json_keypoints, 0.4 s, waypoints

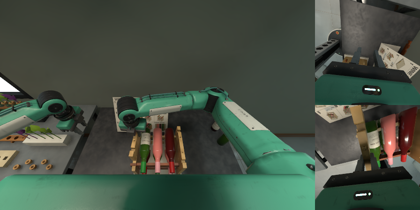R 368 107 323, 1 -1 -100, -9 -100 1, 18. L 400 399 321, 0 0 -100, 100 2 0, 38. Base. Head 0 49. Camera 133 3 826, 65 0 -76, 0 -100 0
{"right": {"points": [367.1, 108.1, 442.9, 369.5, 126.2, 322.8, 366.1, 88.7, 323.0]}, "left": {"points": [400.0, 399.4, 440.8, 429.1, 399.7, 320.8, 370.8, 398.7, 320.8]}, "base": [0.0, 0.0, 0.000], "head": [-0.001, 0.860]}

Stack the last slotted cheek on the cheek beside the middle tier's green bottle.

{"right": {"points": [336.0, 128.3, 385.5, 336.5, 138.2, 265.5, 336.5, 118.2, 265.6]}, "left": {"points": [400.4, 399.1, 440.9, 429.5, 399.5, 320.9, 371.2, 398.5, 320.9]}, "base": [0.5, 0.0, 0.000], "head": [0.001, 0.862]}
